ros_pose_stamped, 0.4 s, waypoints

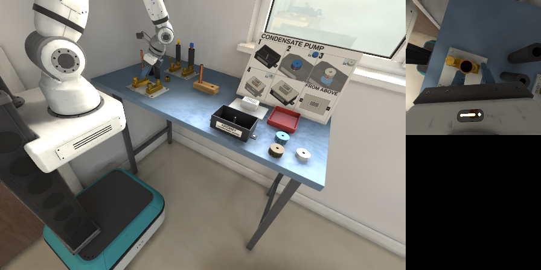R 414 55 851, -19 46 -87, 92 39 1, 35. Camera -177 -624 1222, 67 36 -64, 54 -84 9
pose: {position: {x: 0.4139, y: 0.0555, z: 0.8514}, orientation: {x: -0.531, y: -0.808, z: -0.144, w: 0.209}}
gripper: {position: 0.0355}

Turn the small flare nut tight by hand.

pose: {position: {x: 0.4146, y: 0.0548, z: 0.8518}, orientation: {x: -0.334, y: -0.908, z: -0.093, w: 0.237}}
